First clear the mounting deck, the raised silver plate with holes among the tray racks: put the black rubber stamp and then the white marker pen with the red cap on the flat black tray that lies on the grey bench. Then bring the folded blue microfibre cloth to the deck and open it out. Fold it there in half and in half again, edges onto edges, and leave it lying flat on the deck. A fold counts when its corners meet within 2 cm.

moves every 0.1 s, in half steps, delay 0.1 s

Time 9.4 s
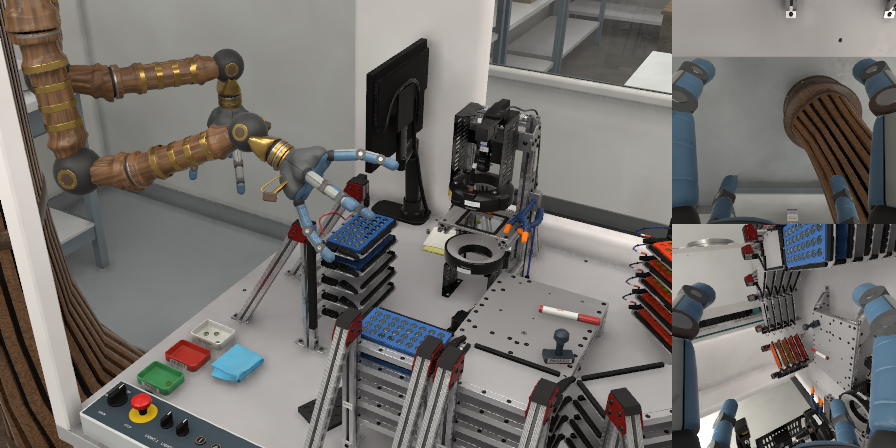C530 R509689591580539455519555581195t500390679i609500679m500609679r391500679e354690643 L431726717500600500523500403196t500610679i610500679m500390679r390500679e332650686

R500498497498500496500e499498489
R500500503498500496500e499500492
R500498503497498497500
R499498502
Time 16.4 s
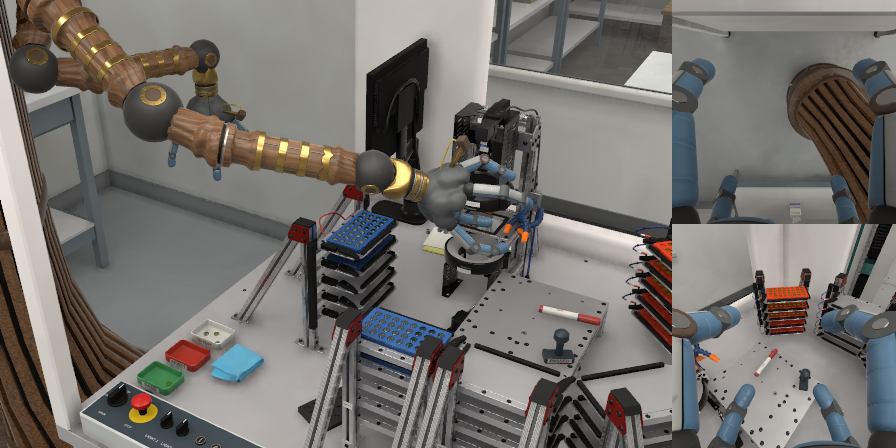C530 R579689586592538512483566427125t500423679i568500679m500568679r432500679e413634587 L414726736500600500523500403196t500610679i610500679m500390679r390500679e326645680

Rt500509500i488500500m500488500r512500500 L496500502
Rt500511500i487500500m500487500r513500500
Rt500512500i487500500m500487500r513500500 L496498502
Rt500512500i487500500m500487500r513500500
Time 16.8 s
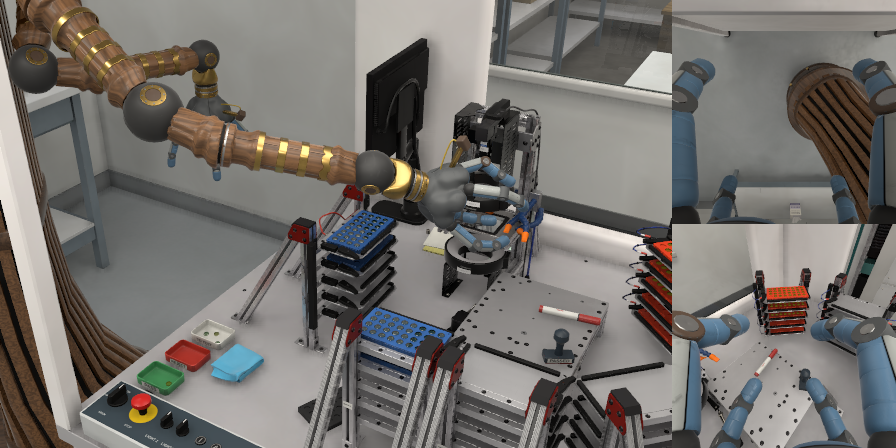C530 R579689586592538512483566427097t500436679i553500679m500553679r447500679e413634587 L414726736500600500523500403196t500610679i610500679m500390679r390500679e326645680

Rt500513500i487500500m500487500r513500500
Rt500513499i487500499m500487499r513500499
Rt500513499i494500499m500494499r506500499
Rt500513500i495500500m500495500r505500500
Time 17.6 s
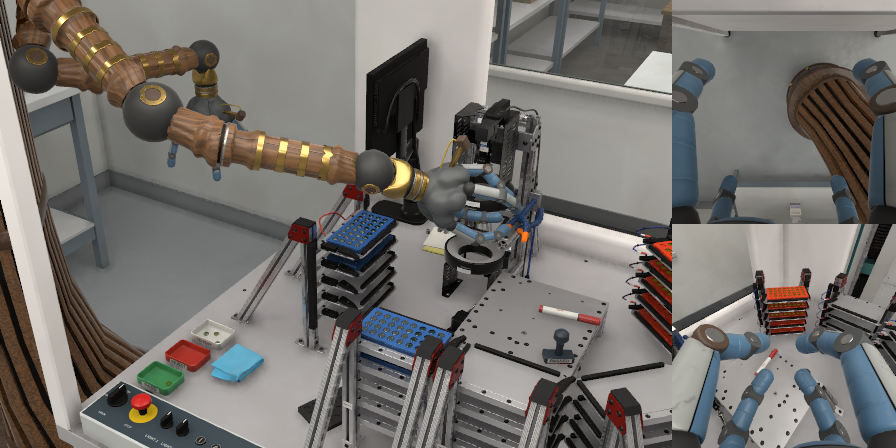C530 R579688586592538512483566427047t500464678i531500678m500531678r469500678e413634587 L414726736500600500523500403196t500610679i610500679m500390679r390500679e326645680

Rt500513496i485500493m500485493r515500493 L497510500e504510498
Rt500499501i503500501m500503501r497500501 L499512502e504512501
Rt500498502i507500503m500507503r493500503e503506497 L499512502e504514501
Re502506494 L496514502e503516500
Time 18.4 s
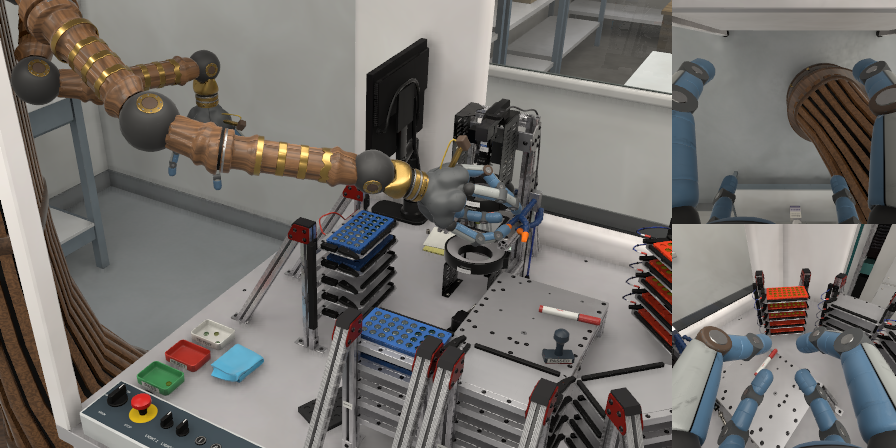C530 R579688586592538512483566427047t500467679i533500679m500533679r467500679e412637583 L414733736500600500523500403196t500610679i610500679m500390679r390500679e326651680

R493492505e502512491 L497526503e504528501
Re500514490 L496528502e503530500
Re500516490 L497530500e504530498
Re502518491 L497532500e504532498
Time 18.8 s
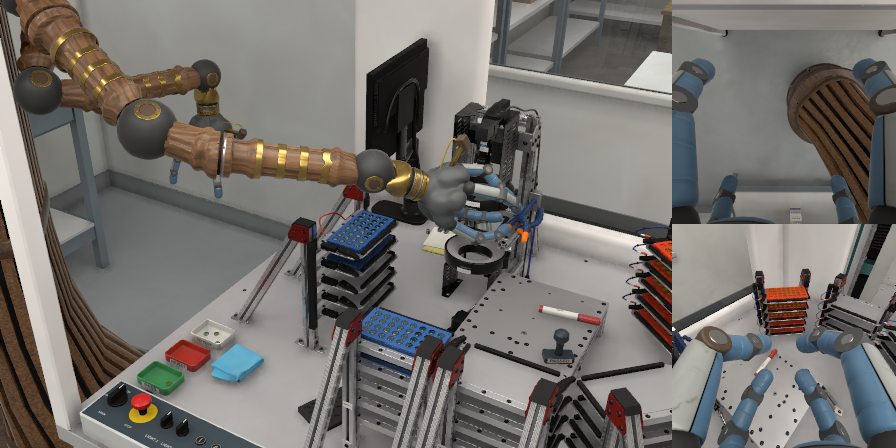C530 R579688586592538512482565426047t500467679i533500679m500533679r467500679e412639580 L414740736500600500523500403196t500610679i610500679m500390679r390500679e326657680

Re501520493 L499534502e504534501
Re501522493 L497534503e504536501
Re502522491 L497536503e503538500
Re502522491 L497538500e503540500
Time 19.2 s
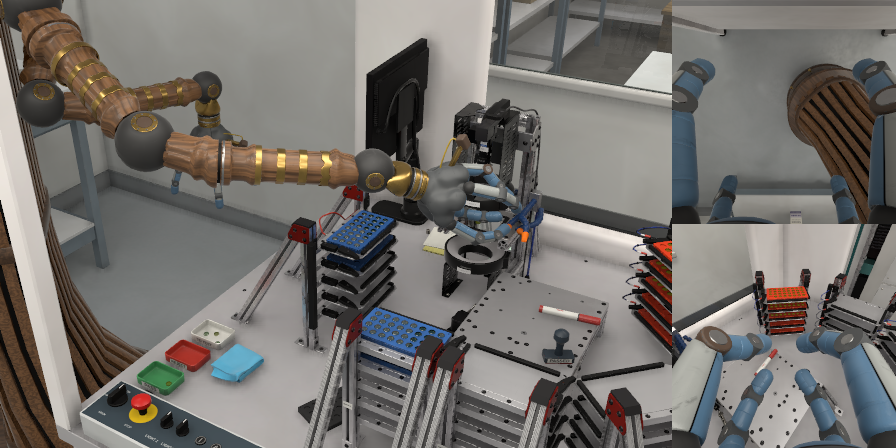C530 R579688586592538512482566427047t500467679i533500679m500533679r467500679e411644577 L414747736500600500523500403196t500610679i610500679m500390679r390500679e326665680

Re503524493 L497538500e503540500
Re502524494 L497540500e503540500
Re502522494 L497542503e504540501
Re504522495 L497542503e504540501
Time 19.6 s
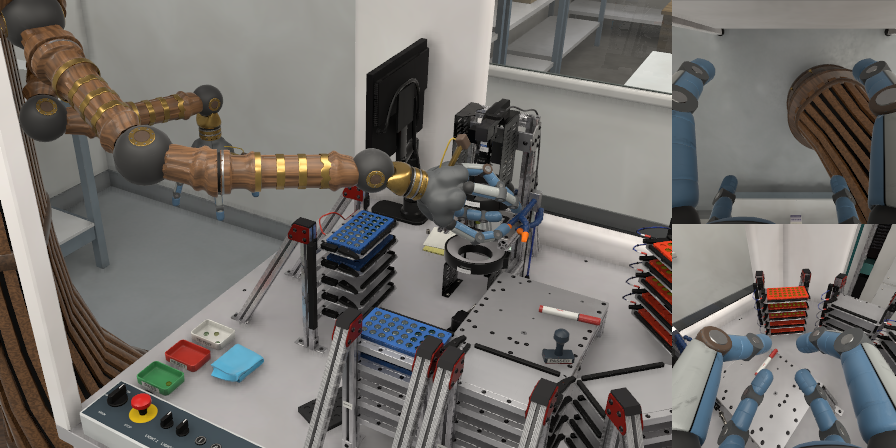C530 R579688586592538512482566427047t500467679i533500679m500533679r467500679e410650575 L414757736500600500523500403196t500610679i610500679m500390679r390500679e326674680

Re504522495 L499542502e504540501
Re504520495 L497544500e502542501
Re505520494 L497544500e502542501
Re505522497 L497544500e502542501
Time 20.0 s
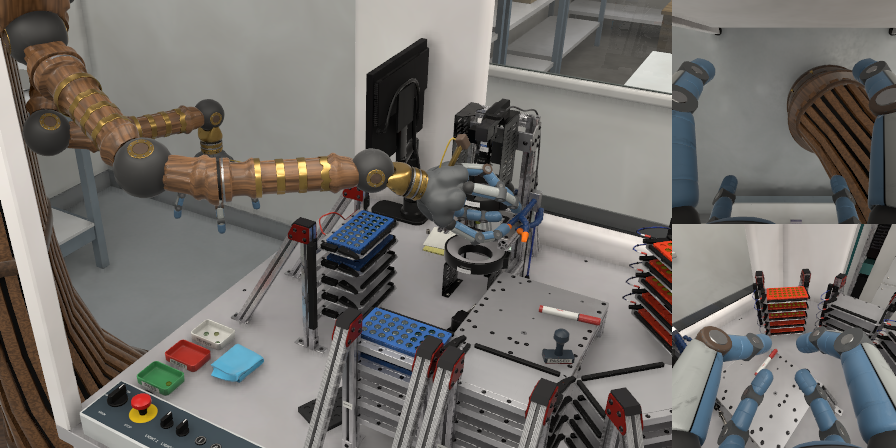C530 R579688586592538512482566427047t500467679i533500679m500533679r467500679e409655573 L414767736500600500523500403196t500610679i610500679m500390679r390500679e326683680

R496496505e505522497 L497540503e504540501
Re505520497 L497540503e504540501
Re505520497 L499538502e503540500
Re505520497 L497538500e503540500
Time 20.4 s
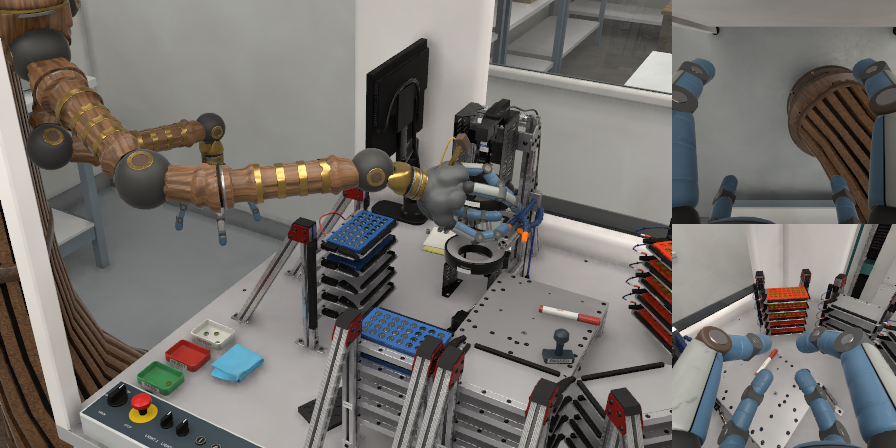C530 R579688586592538512482566427047t500467679i533500679m500533679r467500679e410660571 L414776736500600500523500403196t500610679i610500679m500390679r390500679e326693680

Re505520497 L497540500e503540500
Re505520497 L496540502e503540500
Re505520497 L497540503e503542500
Re507522498 L499542502e503544500
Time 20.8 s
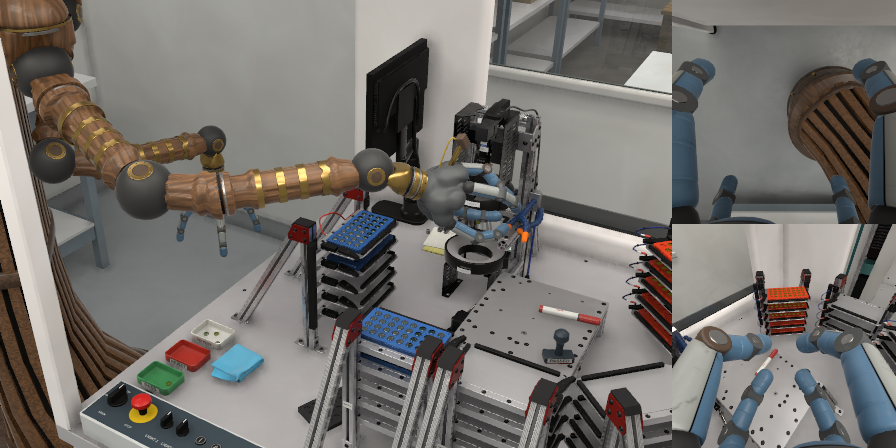C530 R579688587592538512482566427047t500467679i533500679m500533679r467500679e410664569 L413785736500600500523500403196t500610679i610500679m500390679r390500679e326702680

Re507522498 L499544502e503544500
Re506522499 L497542500e503544500
Re506522499 L497542500e503544500
Re506520499 L499542502e503542500
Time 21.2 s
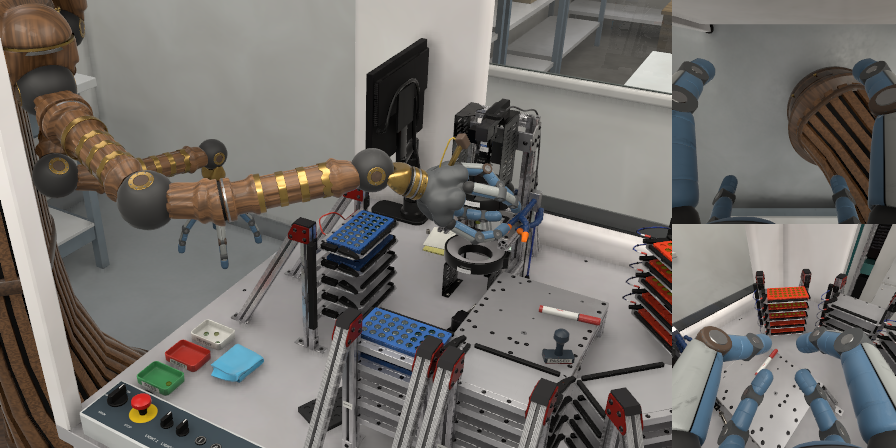C530 R579688586592538512482566427047t500467679i533500679m500533679r467500679e410669568 L414794736500600500523500403196t500610679i610500679m500390679r390500679e326712680

Re506520499 L499540502e503542500
R495496503e507520501 L499538502e503542500
Re507522501 L497538500e503540500
Re506520502 L497536500e503540500
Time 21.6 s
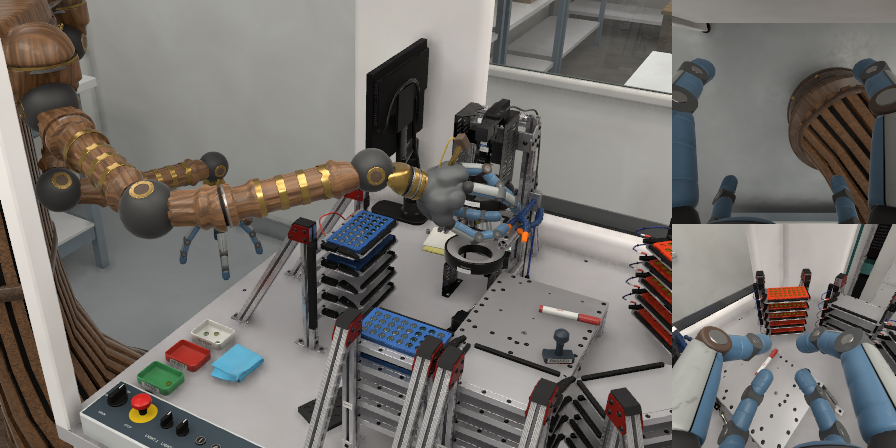C530 R579688587592538512482566427047t500467679i533500679m500533679r467500679e411673567 L414804736500600500523500403196t500610679i610500679m500390679r390500679e326721680

Re507520503 L499534502e503540500
R497498503e507520503 L499532502e503538500
Re507518503 L499532502e503534500
Re507516503 L499530502e503530500
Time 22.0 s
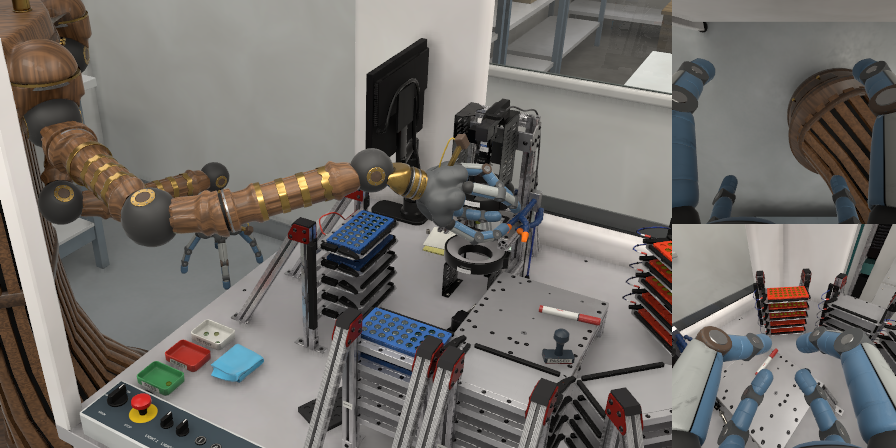C530 R579688587592538512482566427047t500467679i533500679m500533679r467500679e411677567 L414812736500600500523500403196t500610679i610500679m500390679r390500679e326730680

Re507516503 L499528502e503528500
Re507516503 L497526500e503528500
Re506514505 L497524500e503526500
Re506514505 L499522502e502522501
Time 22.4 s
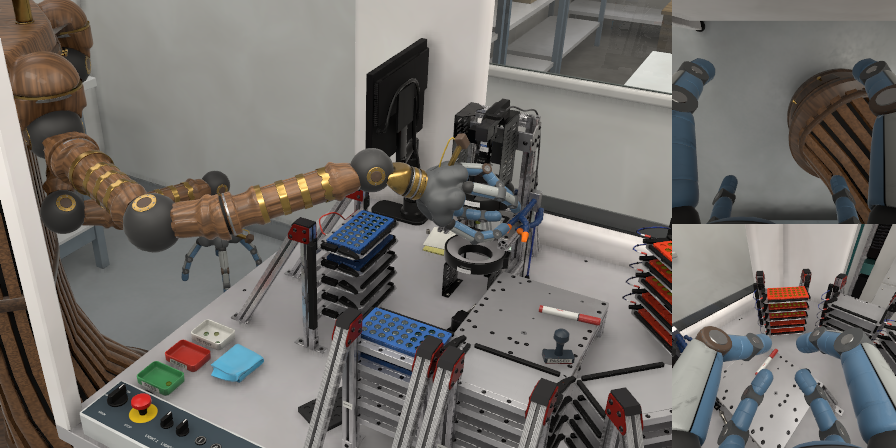C530 R579688587592538512482566427047t500467679i533500679m500533679r467500679e412680567 L414819736500600500523500403196t500610679i610500679m500390679r390500679e326737680

Re505512504 L499520502e502520501
Re505512504 L497520503e503518500
R496500502e505512504 L497516500e503516500
L497512500e503514500
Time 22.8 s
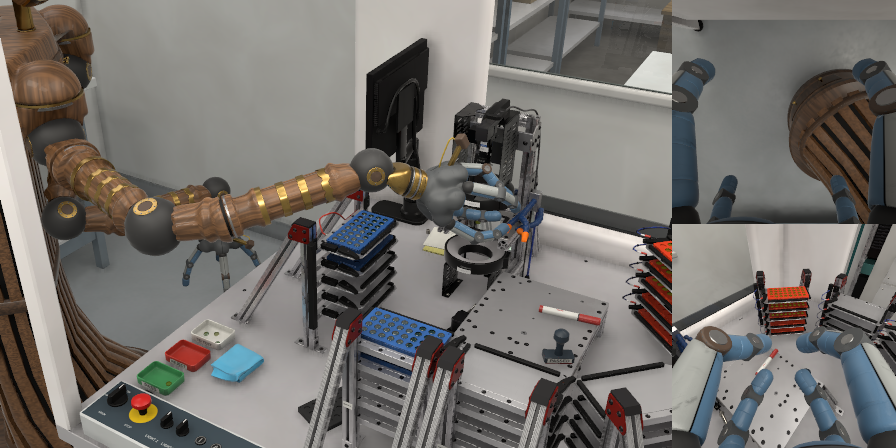C530 R579688587592538512482566427047t500467679i533500679m500533679r467500679e412682567 L414823736500600500523500403196t500610679i610500679m500390679r390500679e326741680

L499510502e503512500
L499510502e503510500
L499506502
L497504500
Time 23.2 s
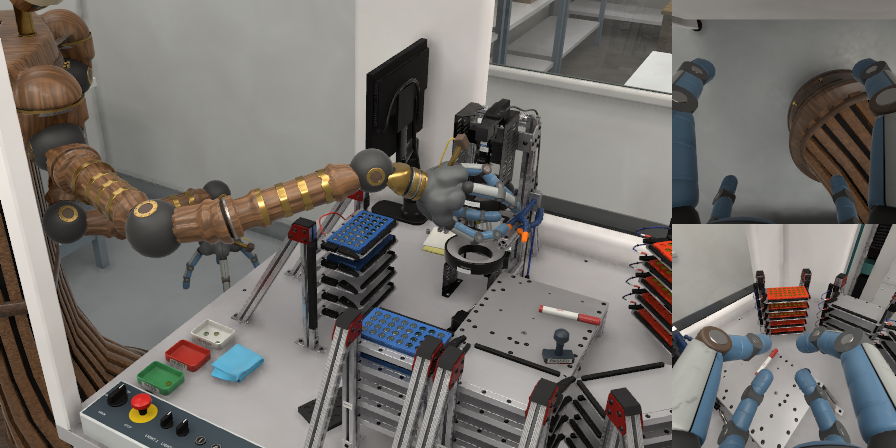C530 R579688587592538512482565426047t500467679i533500679m500533679r467500679e412683567 L414825736500600500523500403196t500610679i610500679m500390679r390500679e326744680

hold
hold
L499500502
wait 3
R496500502 L499504502
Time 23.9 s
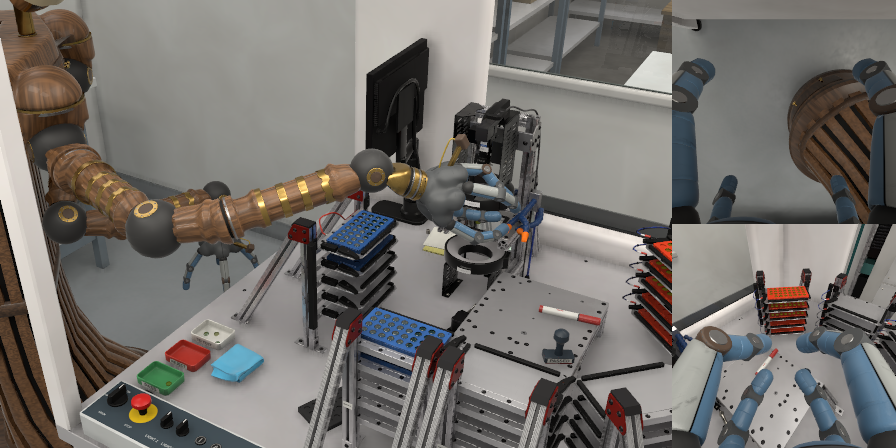C530 R579688587592538512482566427047t500467679i533500679m500533679r467500679e412684567 L414826736500600500523500403196t500610679i610500679m500390679r390500679e326744680

R496508502e505516504 L499512502e502514501
R497518503e505528504 L497520500e503526500
R497528503e505536504 L497528500e501534498
R497536503e505542504 L499538502e503538500
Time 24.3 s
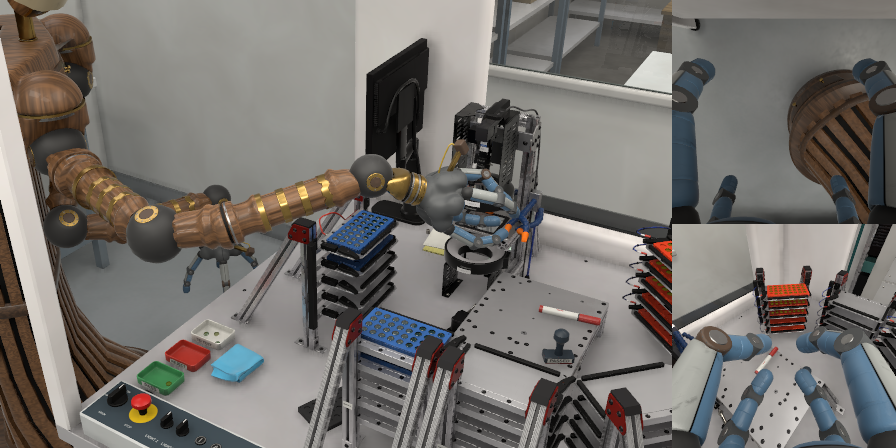C530 R579692587592538512482566427047t500467679i533500679m500533679r467500679e412686567 L413829736500600500523500403196t500610679i610500679m500390679r390500679e326747680

R496544502e503548503 L499546502e503542503
R496548502e503550503 L499550502e502544504
R496542502e503546503 L499544502e502540501
R497536503e505542504 L497538500e503538500
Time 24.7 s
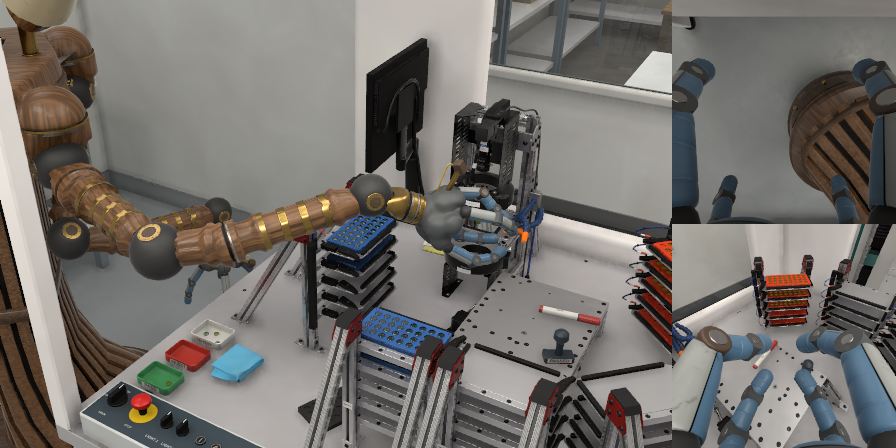C530 R579702587592538512482566427047t500467679i533500679m500533679r467500679e412696567 L414840736500600500523500403196t500610679i610500679m500390679r390500679e326756680

R497534503e505542504 L497538500e503540500
R496536502e505544504 L499540502e502542501
R496536502e505542504 L499538502e503540500
R496536502e505544504 L499538502e503540500
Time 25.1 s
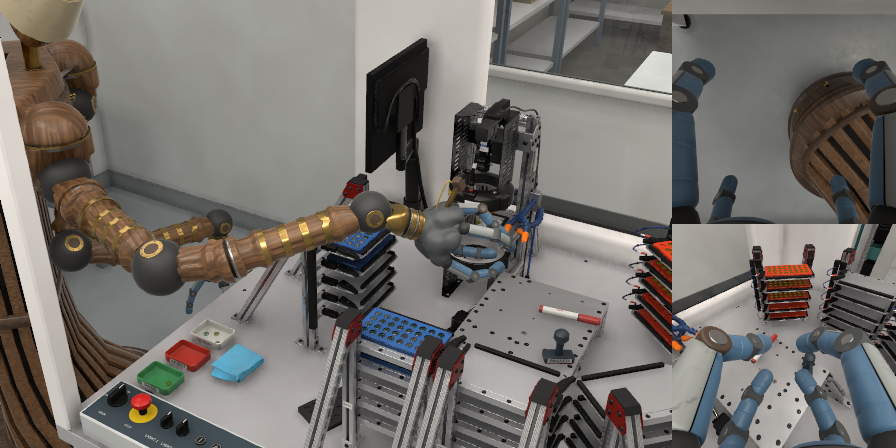C530 R579710587592538512482566427047t500467679i533500679m500533679r467500679e412705567 L413848736500600500523500403196t500610679i610500679m500390679r390500679e326765680

R497538500e505546504 L499540502e502542501
R499536502e505542504 L498540499e502540501
R497536503e505542504 L498540499e503538500
R497536503e503542503 L499538502e503538500
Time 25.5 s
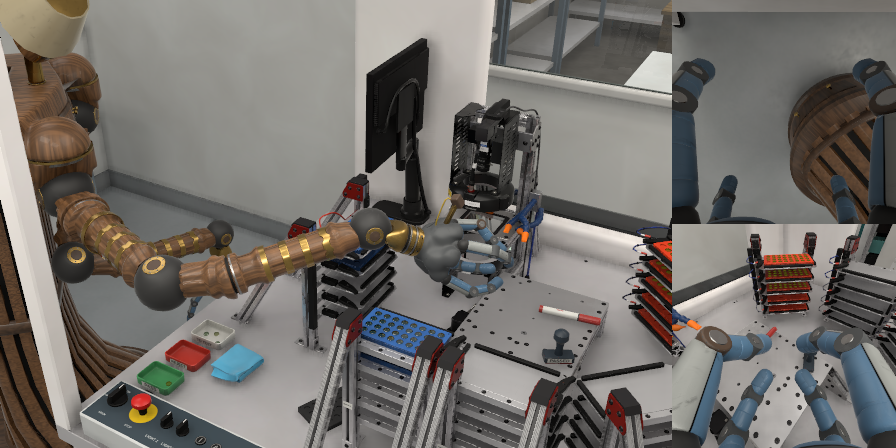C530 R579720587592538512483566427047t500467679i533500679m500533679r467500679e412714567 L414858736500600500523500403196t500610679i610500679m500390679r390500679e326774681

R496534502e503542503 L499534502e503538500
R496534502e503542503 L499536502e503540500
R496540502e503546503 L499542502e502542501
R499536502e505544504 L499538502e502540501
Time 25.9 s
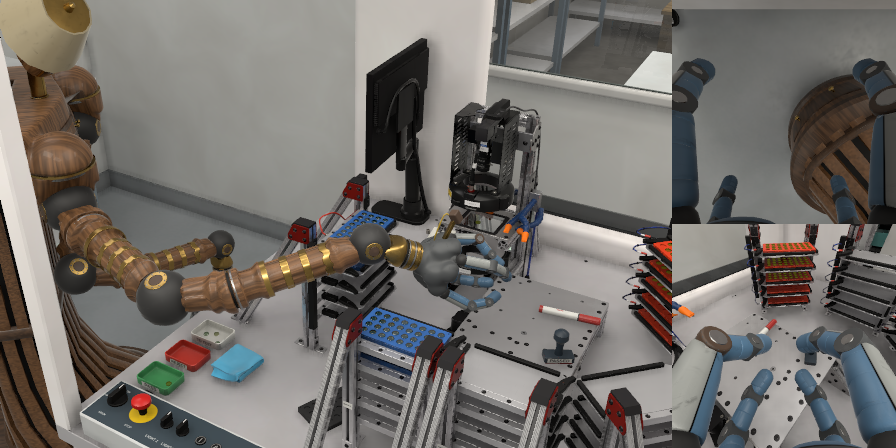C530 R579729587592538512482566427047t500467679i533500679m500533679r467500679e412723567 L413867736500600500523500403196t500610679i610500679m500390679r390500679e326783680

R497534503e505542504 L497538500e503538500
R497534503e503542503 L497538500e501540498
R496538502e503544503 L499540502e503542500
R496538502e503544503 L500540500e503542500
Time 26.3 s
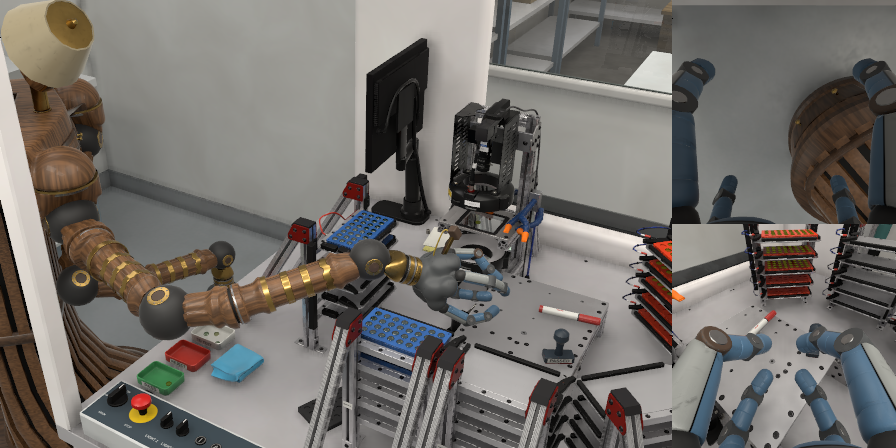C530 R579737587592538512482566427047t500467679i533500679m500533679r467500679e412732567 L413874736500600500523500403196t500610679i610500679m500390679r390500679e326792680

R497536500e503544503 L500538500e503542500
R499530502e505542504 L499532502e501540498
R497522503e505534504 L499524502e501532498
R497512503 L498514499e501518498
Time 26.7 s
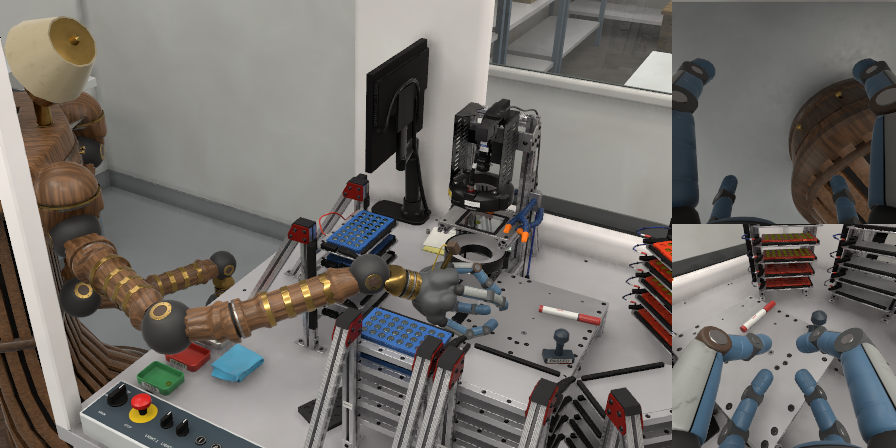C530 R579746587592538512482566427047t500467679i533500679m500533679r467500679e413740567 L413884736500600500523500403196t500610679i610500679m500390679r390500679e326801680

hold
hold
hold
hold
R513500490499502494500
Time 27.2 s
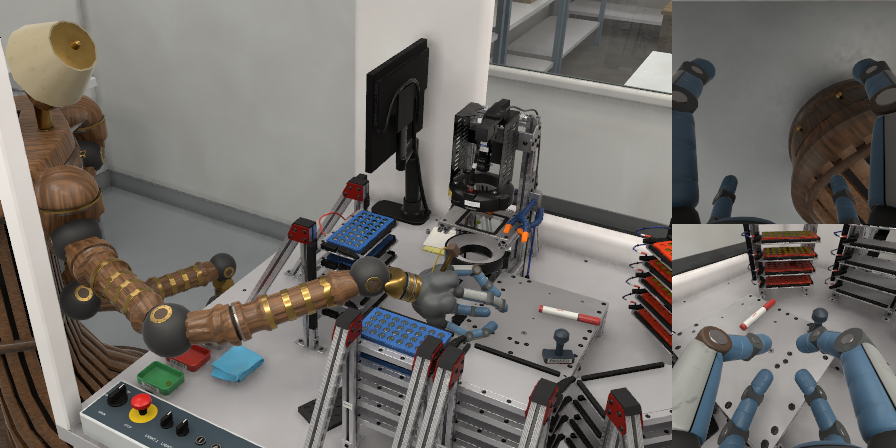C530 R579747587592538512482566427047t500467679i533500679m500533679r467500679e413743567 L413885736500600500523500403196t500610679i610500679m500390679r390500679e326803680

R532502477500508487500 L499500502
R551508466501512483500
R558508460501514483500
R557508464500514482500
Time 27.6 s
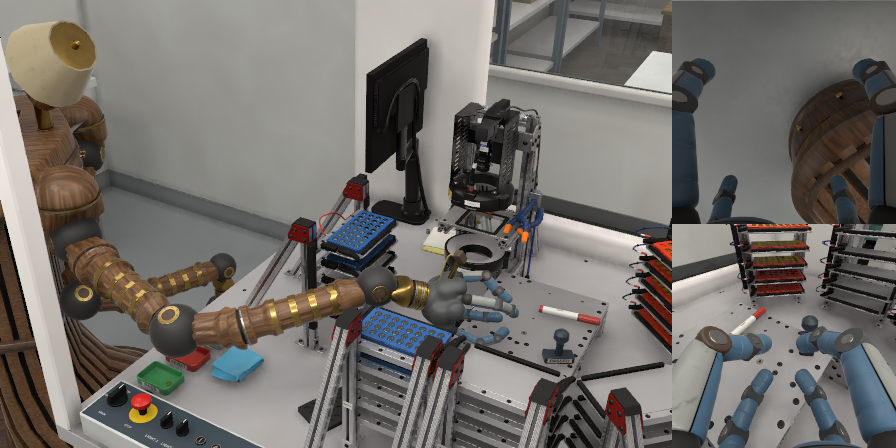C530 R586748582595531508484567428047t500467679i533500679m500533679r467500679e417745571 L413885736500600500523500403196t500610679i610500679m500390679r390500679e326803680

R551510472500514482500
R545514483500512484500
R539514490500510487500
R534514496499508489500
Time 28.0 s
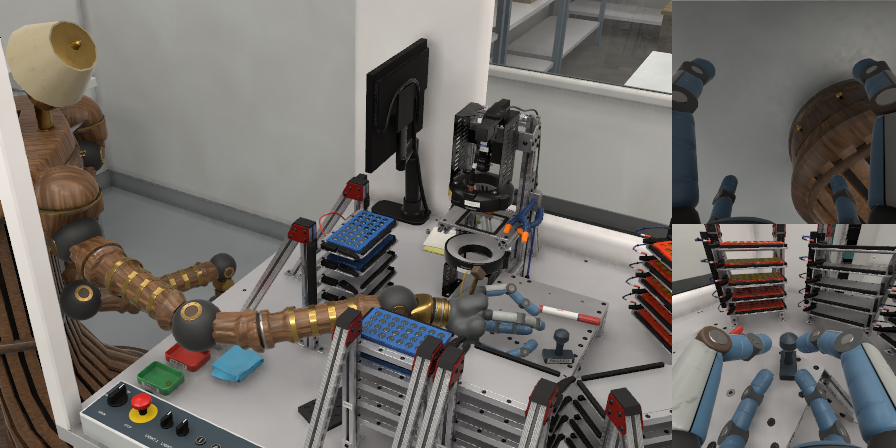C530 R598751575598519499486569429047t500467679i533500679m500533679r467500679e425749580 L413885736500600500523500403196t500610679i610500679m500390679r390500679e326803680

R527512499499508492500
R514504501
R502498501
hold
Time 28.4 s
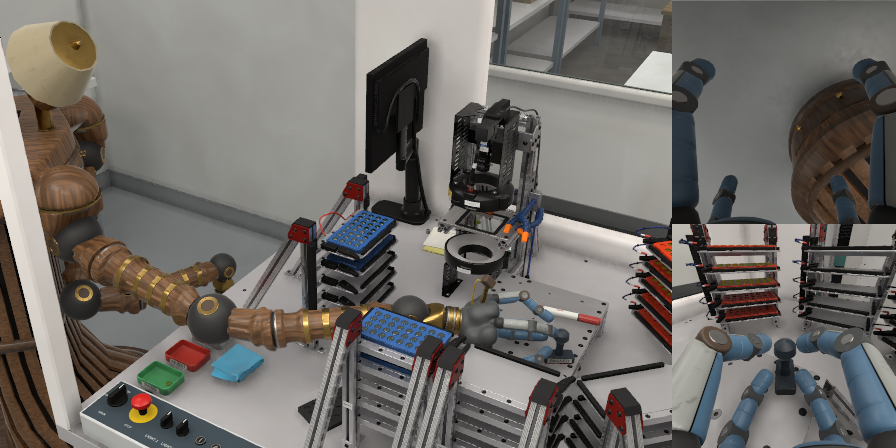C530 R605754574599514495486570430047t500467679i533500679m500533679r467500679e431751588 L413885736500600500523500403196t500610679i610500679m500390679r390500679e326803680

hold
hold
hold
R497498503
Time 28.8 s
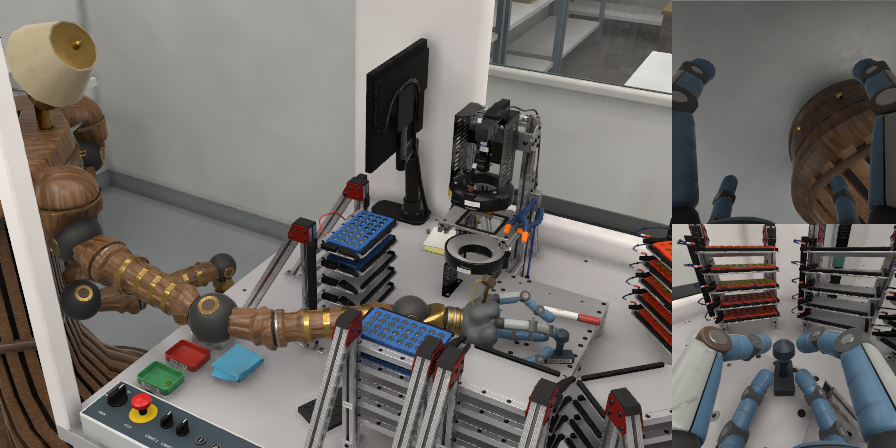C530 R605753574599514494486570430047t500467679i533500679m500533679r467500679e431751588 L413885736500600500523500403196t500610679i610500679m500390679r390500679e326803680

R497500503
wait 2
R495496503
hold
R499498504
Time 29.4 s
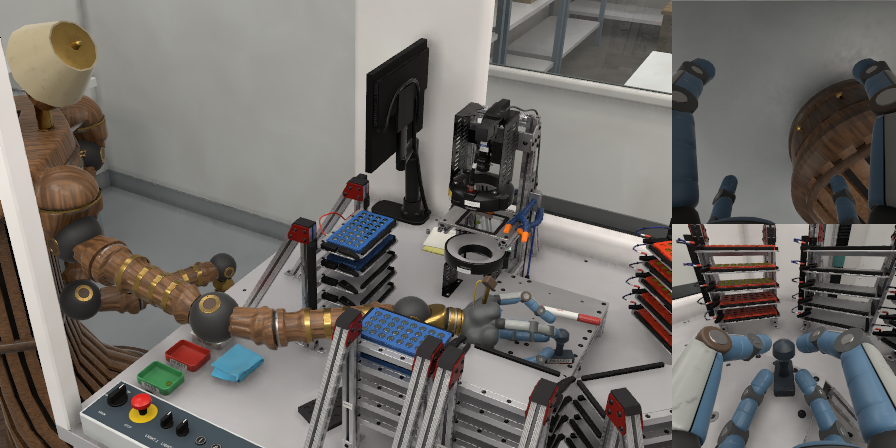C530 R605754574599514494486570430047t500467679i533500679m500533679r467500679e432751589 L413885736500600500523500403196t500610679i610500679m500390679r390500679e326803680

R507498503
R515496504
R517496504
R514494501498502499500
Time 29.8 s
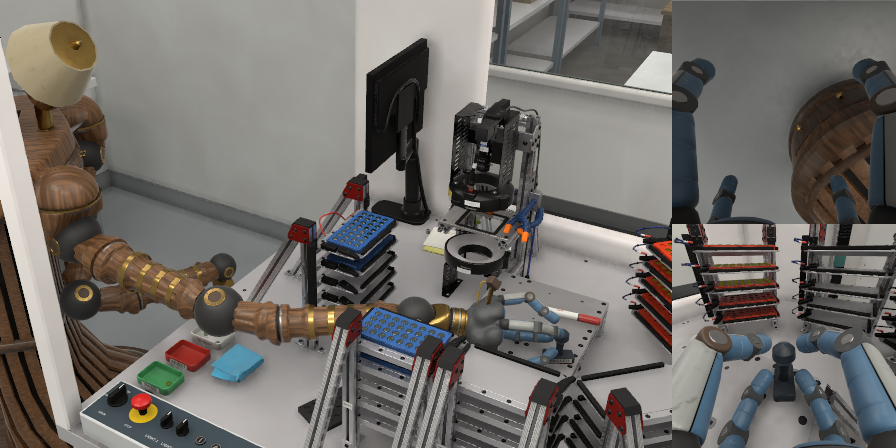C530 R608754574599514495486570430047t500467679i533500679m500533679r467500679e435748593 L413885736500600500523500403196t500610679i610500679m500390679r390500679e326803680

R513494500
R507500503
hold
hold
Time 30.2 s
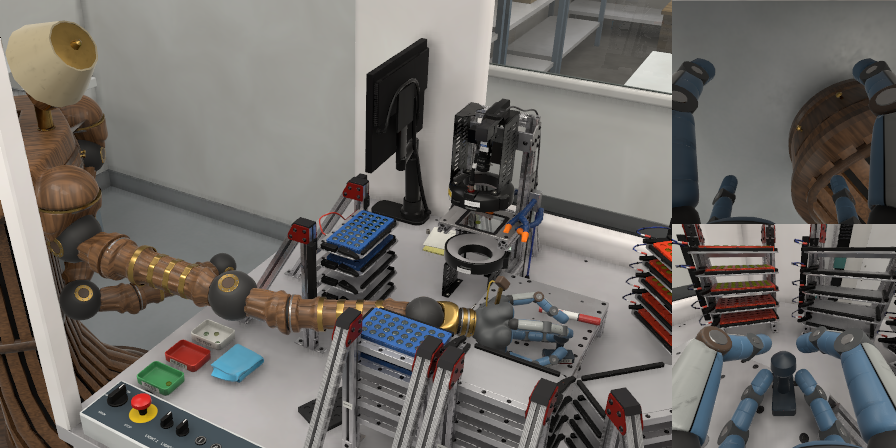C530 R612754573599513494486570430047t500467679i533500679m500533679r467500679e441746603 L413885736500600500523500403196t500610679i610500679m500390679r390500679e326803680

hold
hold
hold
Rt500503500i498500500m500498500r502500500
Rt500505500i496500500m500496500r504500500
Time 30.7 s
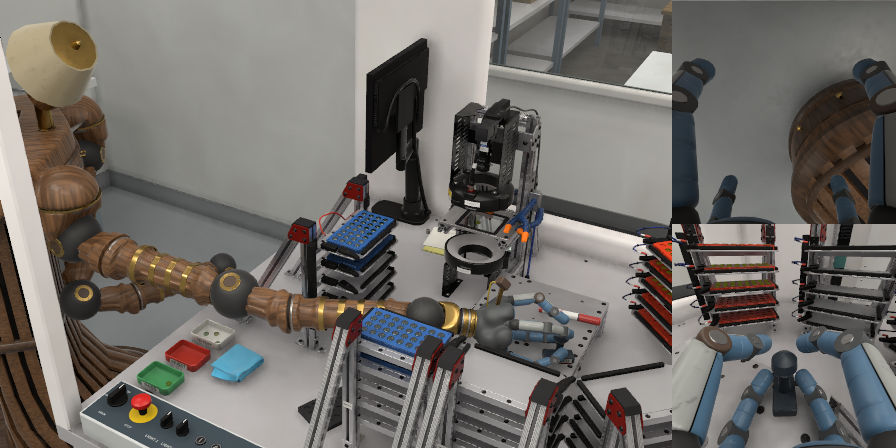C530 R613754573599513494486570430047t500467679i533500679m500533679r467500679e441746604 L413885736500600500523500403196t500610679i610500679m500390679r390500679e326803680

Rt500505500i496500500m500496500r504500500
Rt500505500i495500500m500495500r505500500
Rt500505500i495500500m500495500r505500500
Rt500505500i495500500m500495500r505500500
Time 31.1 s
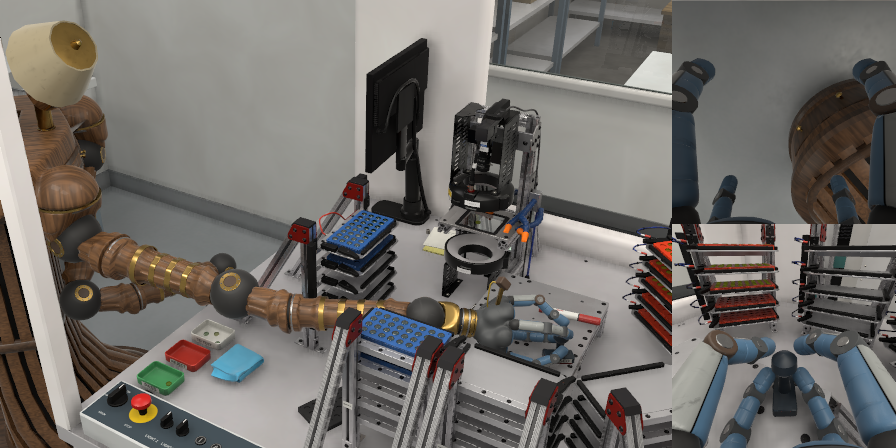C530 R613754573599513494486570430037t500472679i529500679m500529679r471500679e441746604 L413885736500600500523500403196t500610679i610500679m500390679r390500679e326803680

Rt500505500i495500500m500495500r505500500
Rt500505500i495500500m500495500r505500500
Rt500499500i495500500m500500499r501500500
Rt500504498i496500498m500495498r504500498
Rt500509495i489500494m500487494r512500494
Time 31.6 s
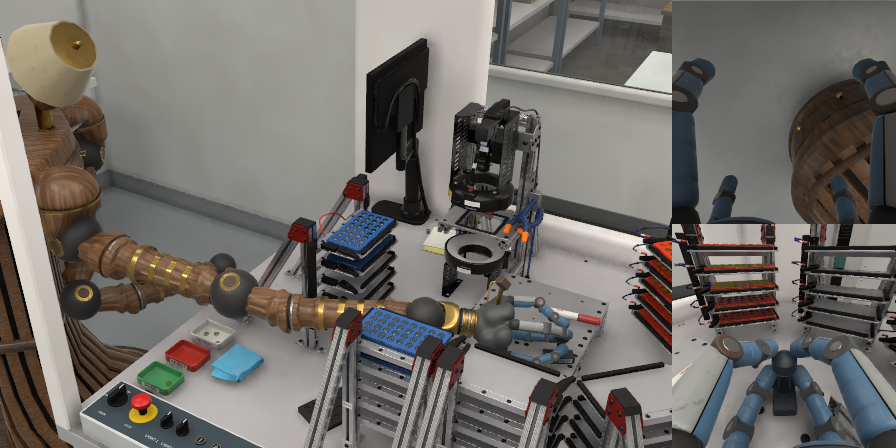C530 R613754573599513494486570430030t500476680i523500680m500526679r475500680e441746604 L413885736500600500523500403196t500610679i610500679m500390679r390500679e326803680

Rt500515493i482500490m500480490r520500490
Rt500515492i480500489m499479489r521500489
Rr520500489
R492496504i481500489
hold
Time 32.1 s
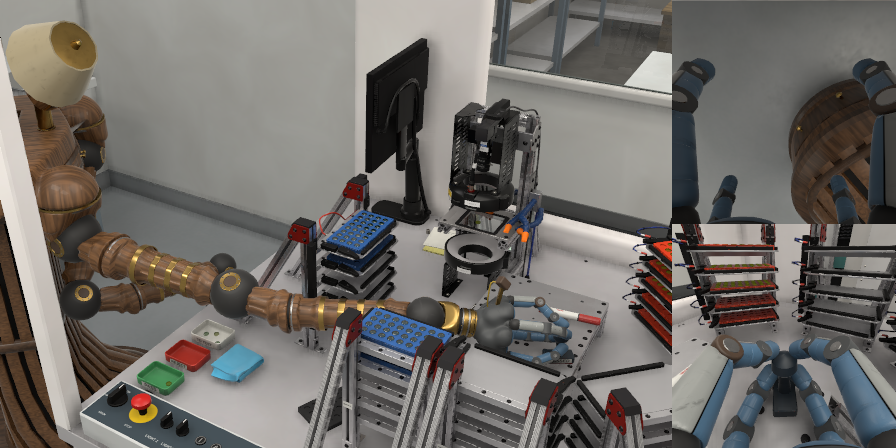C530 R613754573599513494486570430025t500479679i522500678m501523679r477500679e441746604 L413885736500600500523500403196t500610679i610500679m500390679r390500679e326803680

hold
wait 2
R485482506
R477474507
R466472511500496503500
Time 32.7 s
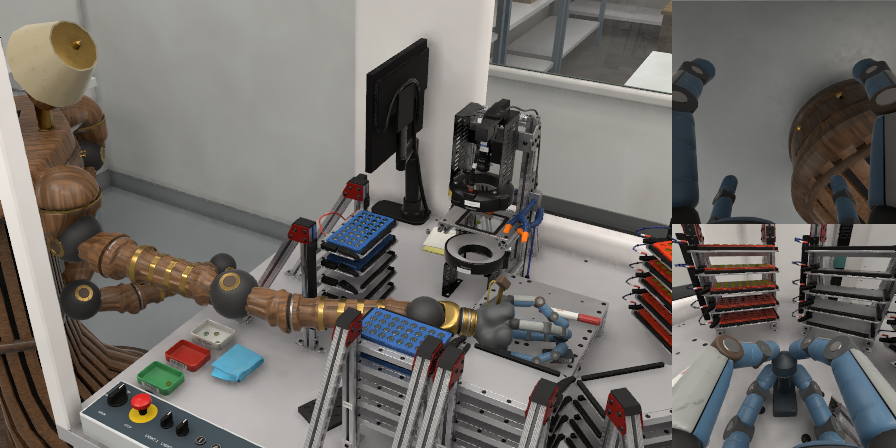C530 R613754574599513494486570430025t500479679i522500678m500523679r477500679e440746602 L413885736500600500523500403196t500610679i610500679m500390679r390500679e326803680

R451474525501490508500
R437474536500486513500
R421480547499482517500
R415484554499478520500
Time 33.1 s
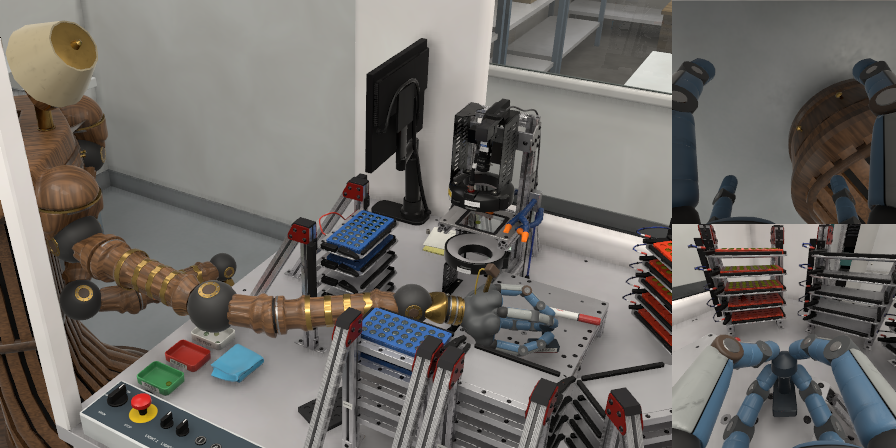C530 R604749577598519499486569429025t500479679i522500678m500523679r477500679e430742585 L413885736500600500523500403196t500610679i610500679m500390679r390500679e326803680

R415486557501476521500
R418490560498474522500
R421492559496474520500
R429492553498476519500
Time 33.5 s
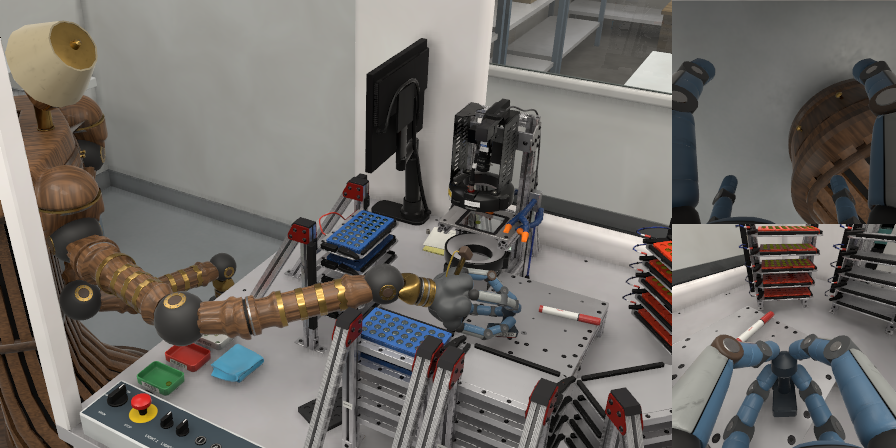C530 R586748589593533513487566426025t500479679i522500678m500524679r477500679e417738571 L413885736500600500523500403196t500610679i610500679m500390679r390500679e326803680

R446492541499480514500
R465492528500486510500
R482494516
hold
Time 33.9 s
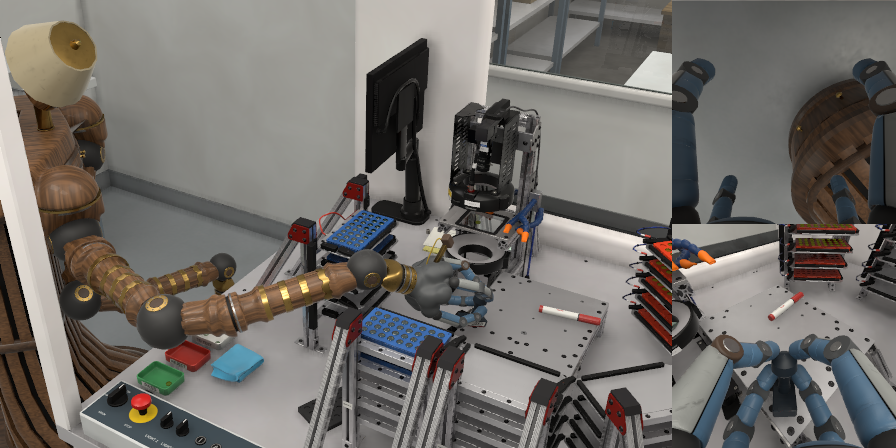C530 R574747598587543524490563423025t500479679i522500678m500523679r477500679e411736566 L413885736500600500523500403196t500610679i610500679m500390679r390500679e326803680

hold
hold
hold
hold
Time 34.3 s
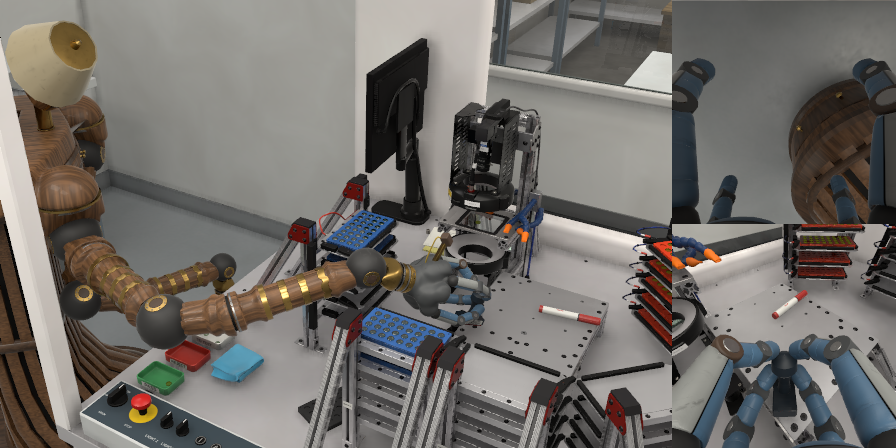C530 R573747598586544525490564423025t500479679i522500678m500523679r477500679e411736566 L413885736500600500523500403196t500610679i610500679m500390679r390500679e326803680

R498496499
hold
hold
R497496503
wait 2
Ri482499490m498480489 L499498502
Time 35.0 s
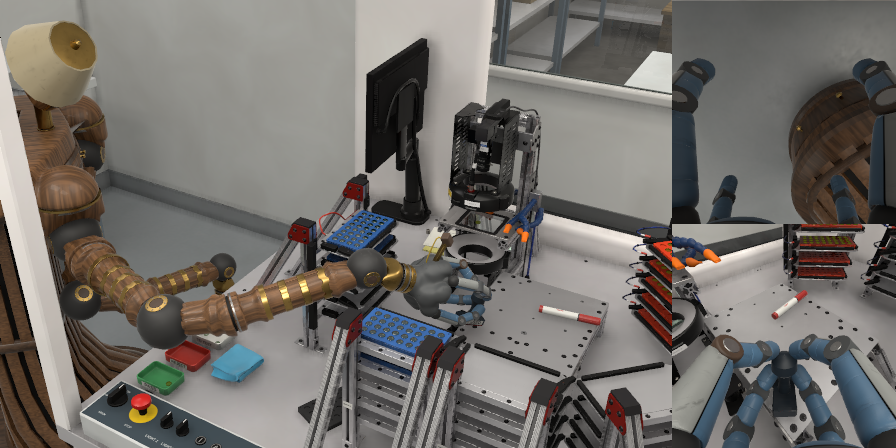C530 R573747598586544526490564424025t500479679i522500678m500523679r477500679e411736566 L413885736500600500523500403196t500610679i610500679m500390679r390500679e326803680

L499494502
Re505506504 L500492500e502492501
L500490500e502488501
Re503500503 L499488502e502486501
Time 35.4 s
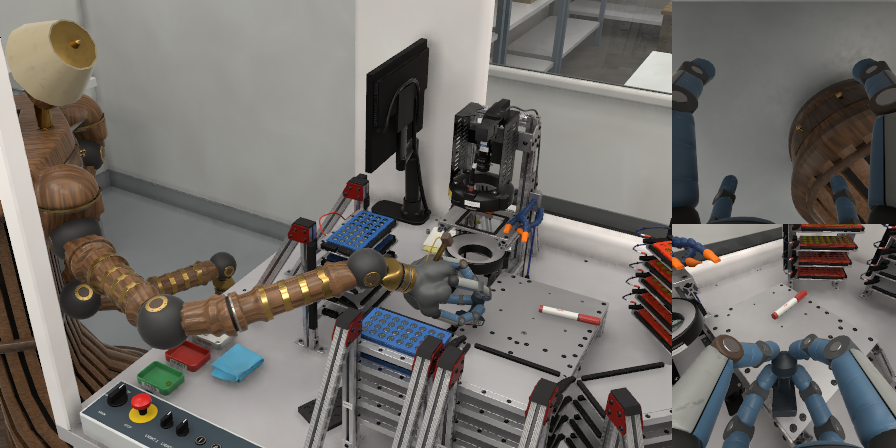C530 R573747598586544526490564424025t500479679i522500678m500523679r477500679e411736566 L414884736500600500523500403196t500610679i610500679m500390679r390500679e326803680

L499486502e502488501
Re503496503 L497482500e500484500
Re503496503 L497480500e501480498
Re503494503 L500478500e503478500
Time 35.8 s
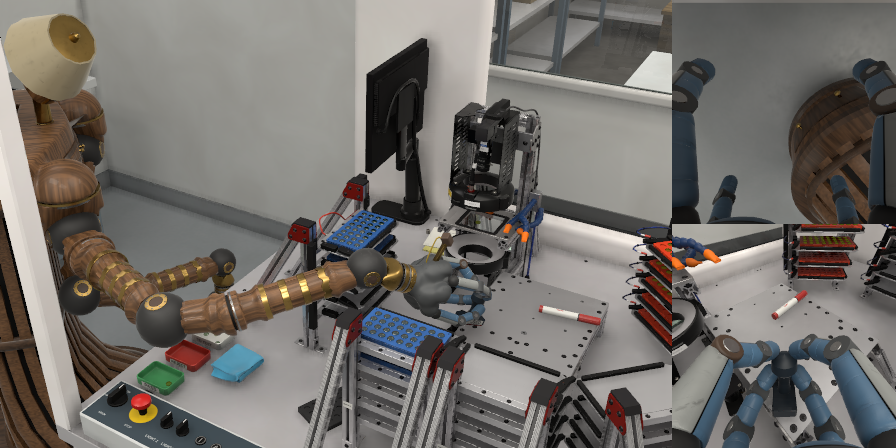C530 R573747598586544526490564424025t500479679i522500678m500523679r477500679e411735566 L413880736500600500523500403196t500610679i610500679m500390679r390500679e326799680

Re503494503 L500476500e502478501
Re503494503 L499472502e502474501
R497498503e503492503 L499472502e502472501
Re503490503 L499470502e503470500
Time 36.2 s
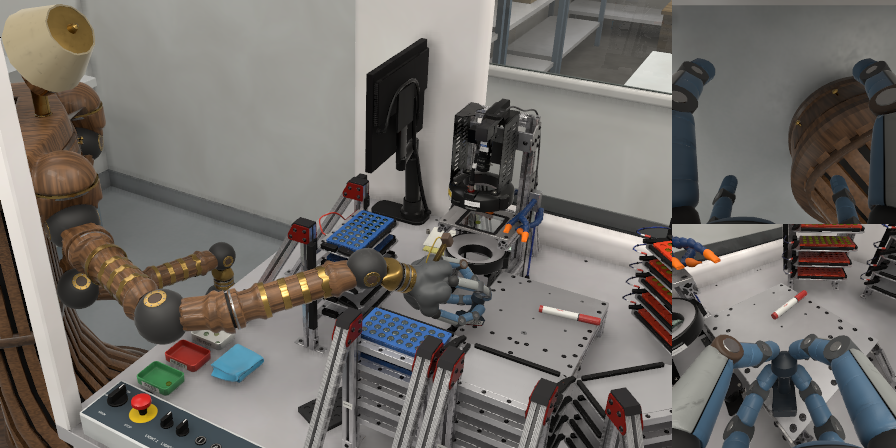C530 R573747598586544525490564424025t500479679i522500678m500523679r477500679e410733565 L413875736500600500523500403196t500610679i610500679m500390679r390500679e326794680

Rr521501488e502490504 L499468502e503468500
R496498502e502490504 L500466500e502466501
Re502488504 L498464499e502466501
Re503488505 L497462500e500464500
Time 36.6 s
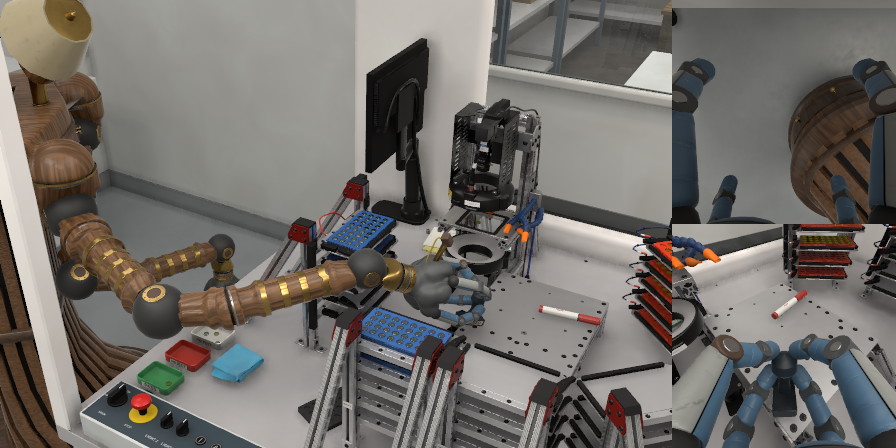C530 R573747598586544526490564423025t500479679i522500678m500523679r477500679e410729565 L414867736500600500523500403196t500610679i610500679m500390679r390500679e326787680

Re503488505 L499460502e503462500
Re503486505 L499460502e503460500
Re503486505 L499460502e503460500
Re502488507 L499458502e503460500
